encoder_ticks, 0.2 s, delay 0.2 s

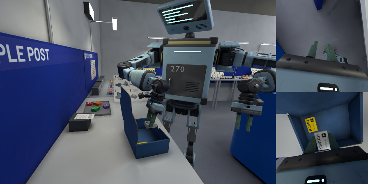R joints 78 24 -93 94 60 -89 122, 458 -119 120, 16 -19 -97, -76 -65 0, 39. L joints 81 75 -103 133 52 -66 67, 328 323 139, 27 0 -96, 0 -100 0, 30. Torso joints 518. Base. Camera 1091 87 460, -89 -39 -25, -41 91 3
2941,2319,996,3116,2730,1038,3439,39,2974,2903,876,3560,2642,1301,2808,30,518,0,0,2048

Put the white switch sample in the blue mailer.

2949,2227,1002,2987,2739,1057,3388,36,2974,2903,876,3560,2642,1301,2809,30,519,0,0,2048
